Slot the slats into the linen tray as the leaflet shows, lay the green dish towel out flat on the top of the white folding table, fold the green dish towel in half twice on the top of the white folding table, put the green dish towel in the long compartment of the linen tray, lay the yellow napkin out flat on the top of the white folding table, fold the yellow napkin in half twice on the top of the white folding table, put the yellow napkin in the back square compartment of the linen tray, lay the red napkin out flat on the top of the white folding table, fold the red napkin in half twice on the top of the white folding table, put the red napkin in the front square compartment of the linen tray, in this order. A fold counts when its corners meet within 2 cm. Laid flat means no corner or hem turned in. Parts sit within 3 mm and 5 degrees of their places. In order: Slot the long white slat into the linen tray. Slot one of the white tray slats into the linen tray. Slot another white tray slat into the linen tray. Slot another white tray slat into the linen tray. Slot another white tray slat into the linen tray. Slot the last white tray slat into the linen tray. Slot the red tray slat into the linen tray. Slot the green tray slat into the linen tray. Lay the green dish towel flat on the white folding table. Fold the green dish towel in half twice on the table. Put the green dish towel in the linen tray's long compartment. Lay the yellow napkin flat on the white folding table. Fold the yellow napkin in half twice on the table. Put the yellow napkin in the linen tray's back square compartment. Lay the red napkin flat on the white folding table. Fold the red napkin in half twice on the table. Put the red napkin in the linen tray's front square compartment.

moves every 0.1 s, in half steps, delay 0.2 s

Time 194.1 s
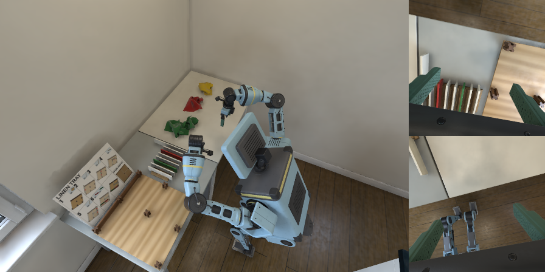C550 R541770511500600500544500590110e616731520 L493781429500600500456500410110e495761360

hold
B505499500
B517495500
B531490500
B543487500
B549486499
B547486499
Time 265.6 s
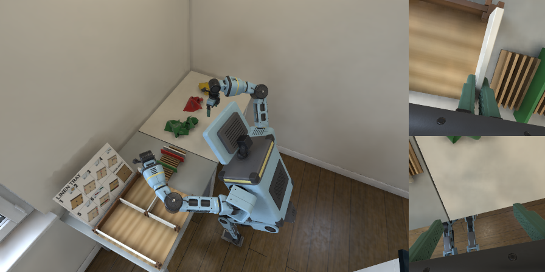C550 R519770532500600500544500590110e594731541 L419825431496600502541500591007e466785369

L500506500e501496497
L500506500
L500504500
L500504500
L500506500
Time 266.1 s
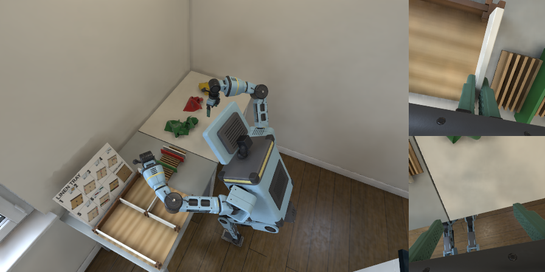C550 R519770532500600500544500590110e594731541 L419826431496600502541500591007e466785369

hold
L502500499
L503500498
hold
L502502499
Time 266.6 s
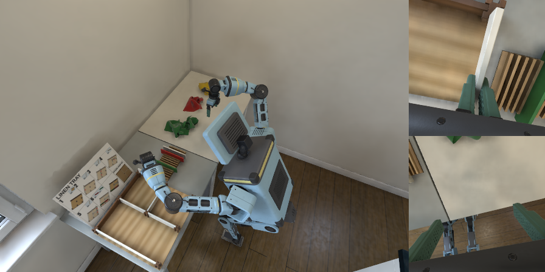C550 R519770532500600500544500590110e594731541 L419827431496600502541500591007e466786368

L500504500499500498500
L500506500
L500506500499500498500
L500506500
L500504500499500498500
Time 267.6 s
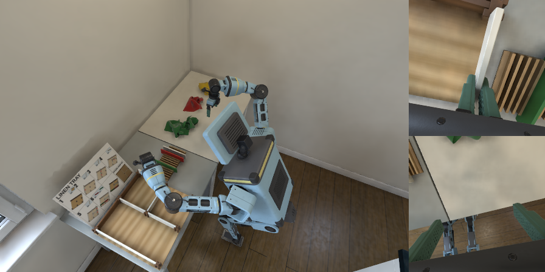C550 R519770532500600500544500590110e594731541 L419830431498600501541500591007e466787369

L499506503501500497500
L499514503500500496500
L499520503
L500520500
L500520500
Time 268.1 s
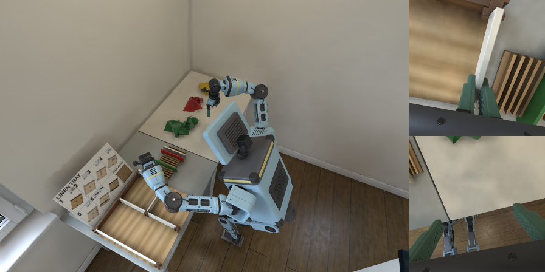C550 R519770532500600500544500590110e594731541 L419832432500600501541499591007e465788370

L500520500
L502520499
L502518499
L500514500
L498510501
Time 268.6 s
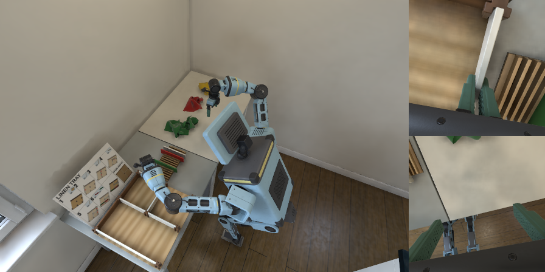C550 R519770532500600500544500590110e594731541 L419838432500600501541499591007e465791370

L500508500
L500506500
L500508500
L500510500
hold
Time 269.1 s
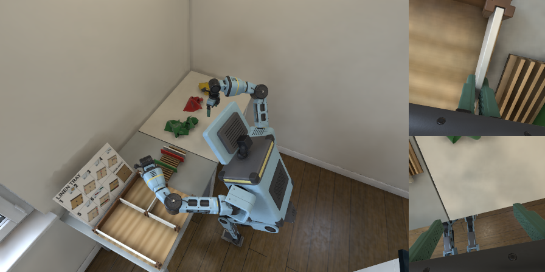C550 R519770532500600500544500590110e594731541 L419839432500600501541499591007e465791370

hold
L500510500500500500514
L500512500500500500512
L500510500
hold
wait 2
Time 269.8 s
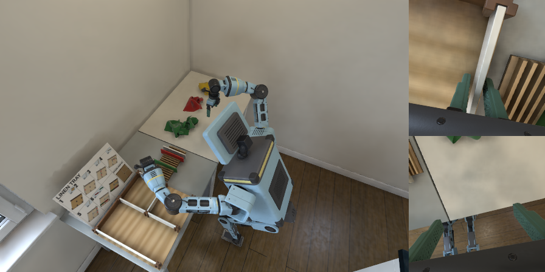C550 R519770532500600500544500590110e594731541 L419841432500600500541500591021e465792370

hold
hold
hold
L500484500
L499464498
L500444500
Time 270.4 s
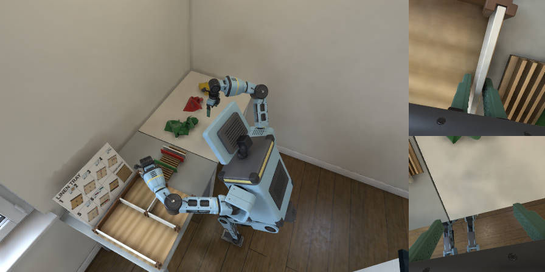C550 R519770532500600500544500590110e594731541 L419840432500600500541500591019e465791370

L503436505
L516442528
L530456552
L540476572
L542494580
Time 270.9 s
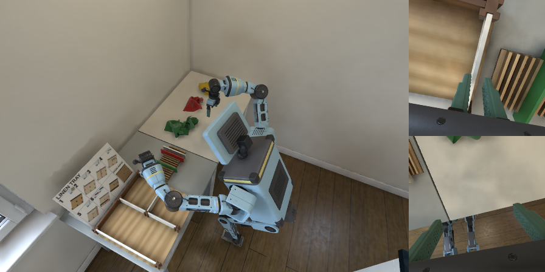C550 R519770532500600500544500590110e594731541 L422826436500600501541499591019e466784375

L546502582
L547502581
L549500580
L550498582
L549498585
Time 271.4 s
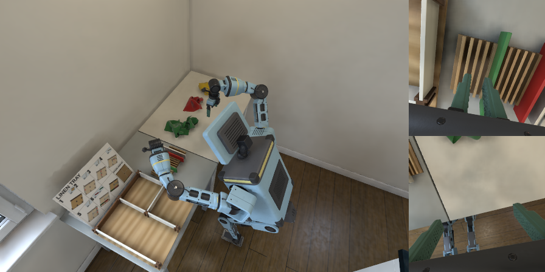C550 R519770532500600500544500590110e594731541 L434824458500600500541500591019e468784391

L548498586
L546500582
L543504577
L538510566
L530520552
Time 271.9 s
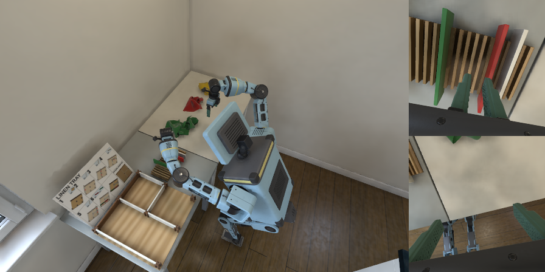C550 R519770532500600500544500590110e594731541 L447824481500600500541500591019e476782412

L517536529
L508546509
L500546500
L499544498
L500540500
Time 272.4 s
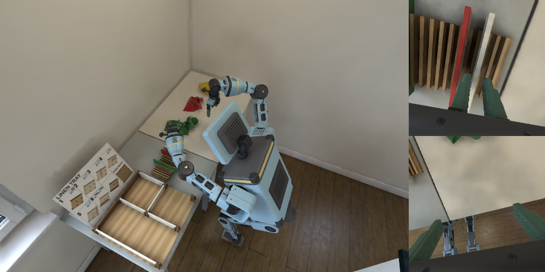C550 R519770532500600500544500590110e594731541 L452832490500600500541500591019e478787418

L500534500
L500518500
L500506500
hold
L500500500500500500481
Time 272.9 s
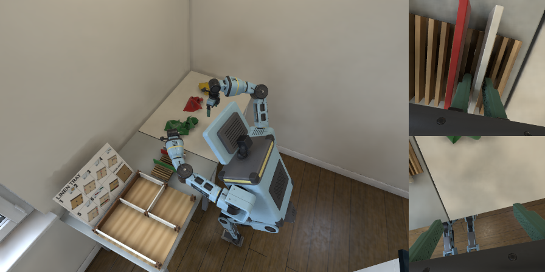C550 R519770532500600500544500590110e594731541 L452840490500600501541500591019e478791417

hold
hold
hold
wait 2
L498482501
L497462499
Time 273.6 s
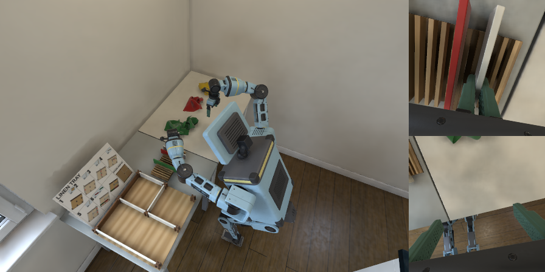C550 R519770532500600500544500590110e594731541 L452840490500600500541500591007e478791417

L500448500
L501442497
L501432490
L503428477
L506454450
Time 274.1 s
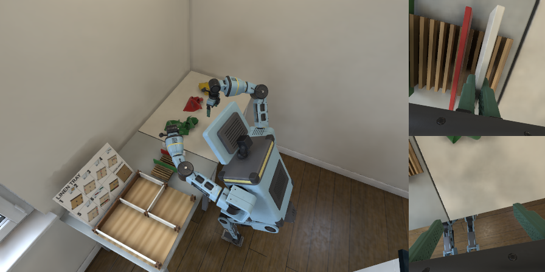C550 R519770532500600500544500590110e594731541 L452826489500600501541499591007e479783417

L510484427498500501500e457492411
L513498411
L516500405500500500500
L517502402
L517500402500500500500
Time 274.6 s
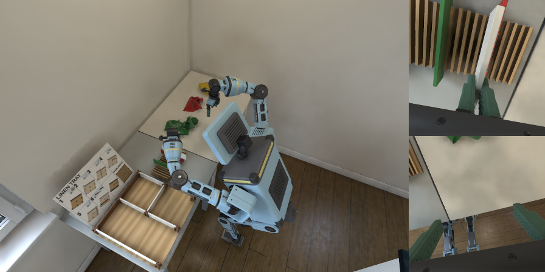C550 R519770532500600500544500590110e594731541 L455820470498600501541500591007e469781395

L520500403
L519500401500500500500
L520502400500500500500
L520502400500500500500
L520502400
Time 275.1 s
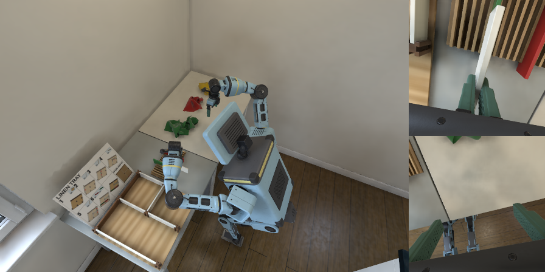C550 R519770532500600500544500590110e594731541 L461820443497600502541500591007e466783367

L519500401500500500500
L517498409e525500411
L515498419
L514502436498500501500
L510508455
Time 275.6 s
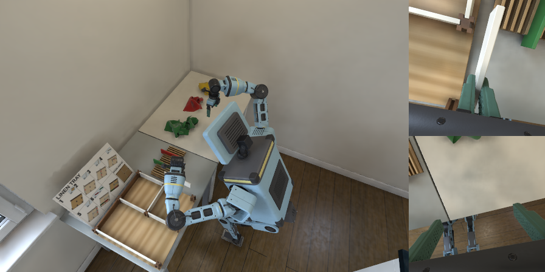C550 R519770532500600500544500590110e594730541 L466819417496600502541499591007e472784342

L505510474500500500500
L502516487
L501520495
L501522497
L500516500
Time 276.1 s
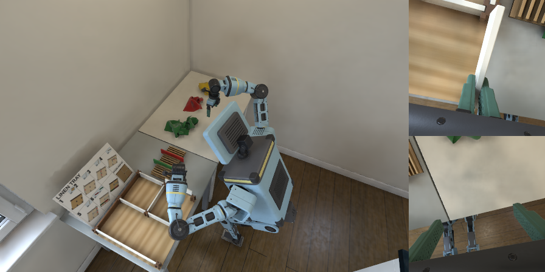C550 R519770532500600500544500590110e594730541 L468823410496600502541500591007e475787334

hold
hold
L497500499
L495502499
L496504500
L498506501
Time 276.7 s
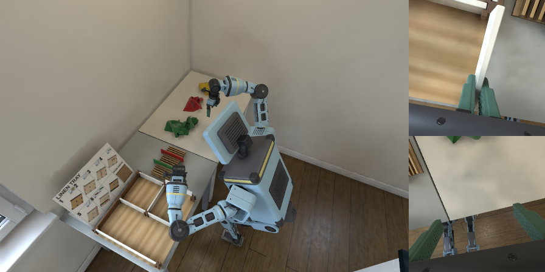C550 R519770532500600500544500590110e594730541 L467825410496600502541500591007e475788334

L500506500
L499504498
L500504500
L500506500
L502504499
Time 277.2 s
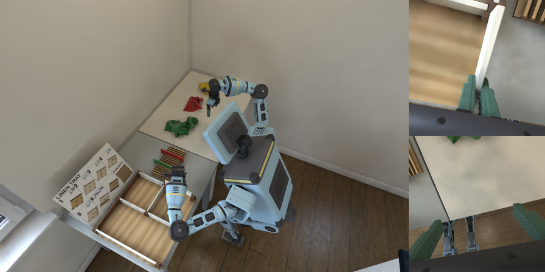C550 R519770532500600500544500590110e594730541 L467826410496600502541500591007e475789334

hold
hold
L502500499
L502502499
L502504499499500498500
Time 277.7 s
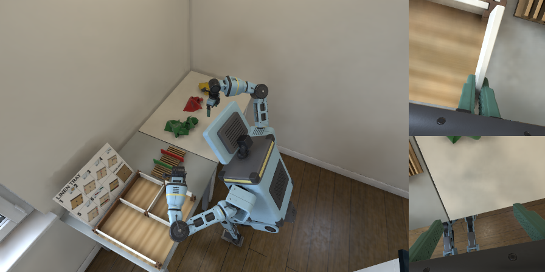C550 R519770532500600500544500590110e594730541 L467827410496600502541500591007e475789333

L499504498
L499506498
L500506500499502498500
L501506502
L498506501499500498500
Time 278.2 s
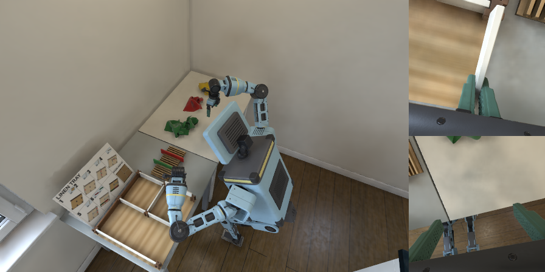C550 R519770532500600500544500590110e594730541 L467828410497600502541500591007e475789333

L500506500499500498500
L500502500
hold
hold
L498506501499500498500
L498514501498500497500
